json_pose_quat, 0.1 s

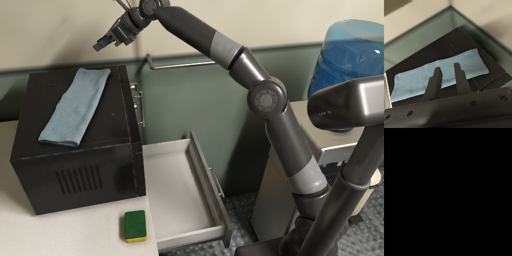R 603 566 1362, 30 75 -60, 93 -37 0, 26. Camera -358 540 1824, 73 -22 -65, -25 -97 4
{"arm": {"position": [0.603, 0.566, 1.362], "rotation": [0.251, -0.739, -0.501, -0.374], "gripper": 0.026}}

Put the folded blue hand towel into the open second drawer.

{"arm": {"position": [0.567, 0.548, 1.397], "rotation": [0.239, -0.747, -0.515, -0.346]}}
